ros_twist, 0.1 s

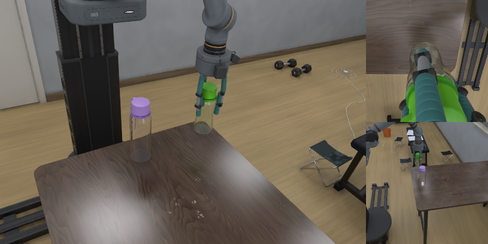R 584 192 118, 0 0 -100, -70 -72 0, 57. Camera 1232 -327 642, -68 45 -58, 51 86 8

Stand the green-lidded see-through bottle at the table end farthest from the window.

twist: {linear: {x: 0.000, y: 0.000, z: 0.000}, angular: {x: 0.00, y: 0.00, z: 0.00}}
gripper: {position: 0.048}
